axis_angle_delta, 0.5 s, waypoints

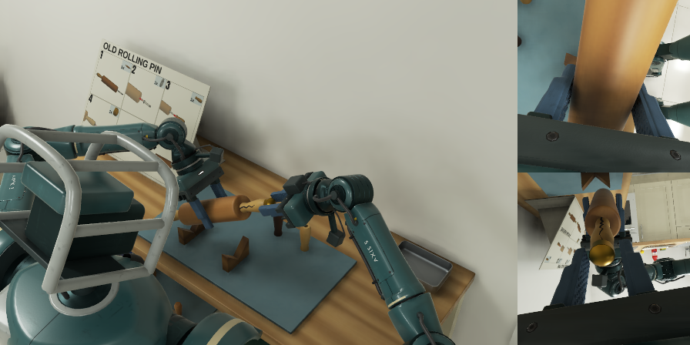R 438 -92 1129, 13 81 -57, -99 8 -11, 33. L 463 58 1007, -9 -56 -82, -99 15 0, 54. Base. Camera -371 -533 1957, 67 39 -63, 50 -87 -1

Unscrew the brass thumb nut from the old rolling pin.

right position: 0.0 0.0 0.0; rotation: 0.13 0.81 -0.58 59.9
left position: 0.0 0.1 0.2; rotation: -0.98 -0.18 0.09 0.1; gripper: 4.4
base: 0.0 0.0 0.0
